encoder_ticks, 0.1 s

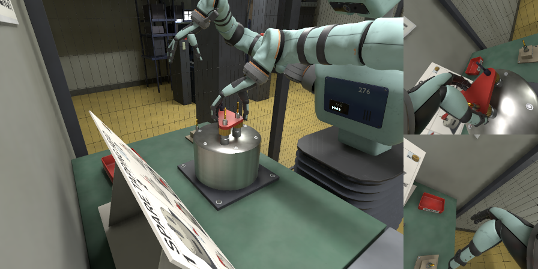R joints 120 86 -70 100 123 -123 110, 551 -329 323, 0 0 -100, 87 -50 -1, 81, tips 13 -11 103, 18 89 104, 3 90 105. L joints 125 37 -83 97 102 -79 88, 525 -86 199, 0 0 -100, -89 46 0, 63, tips 13 -4 105, 18 -80 105, 3 -81 105. Torso joints 145. Base. Camera 848 386 429, -39 -81 -44, -89 45 -3
3412,3021,1255,3189,3452,644,3302,81,13,-11,103,18,89,104,3,90,105,3473,2474,1109,3151,3207,1152,3053,63,13,-4,105,18,-80,105,3,-81,105,145,0,0,2048

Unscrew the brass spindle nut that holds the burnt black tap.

3413,3021,1255,3190,3453,643,3303,81,13,-10,103,18,89,104,3,89,105,3472,2478,1112,3154,3208,1156,3053,48,15,-36,100,18,-56,104,3,-68,104,145,0,0,2048
